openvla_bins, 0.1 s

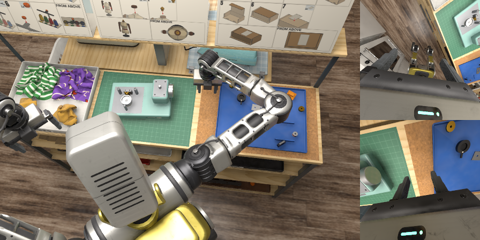R 114 -125 1267, 6 41 91, 100 4 -8, 54. L -414 50 901, 7 41 91, 80 -57 20, 110. Base. Camera 1236, -7 -41 -91

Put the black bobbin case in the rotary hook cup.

150 130 133 129 129 131 125 128 128 128 128 128 128 255 128 128 128
